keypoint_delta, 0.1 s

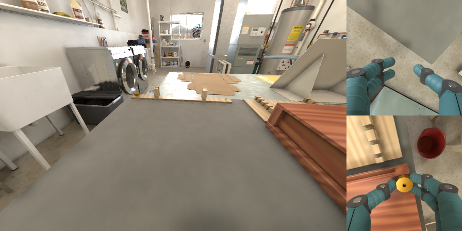R 665 134 273, -1 100 0, 96 1 -28, 21, tips 0 -21 145, 12 17 146, -12 17 146. L -313 138 108, 0 100 0, 43 0 -90, 31, tips 0 25 146, 12 -23 146, -12 -24 147. Base. Head -30 32. Camera 249, 0 53 85, 100 0 0

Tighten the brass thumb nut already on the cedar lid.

R500500500518500504482500496t500506498i500498499m500495498 L500500500498500504502500496t500500500i500500500m500500500 B500500500 E501500
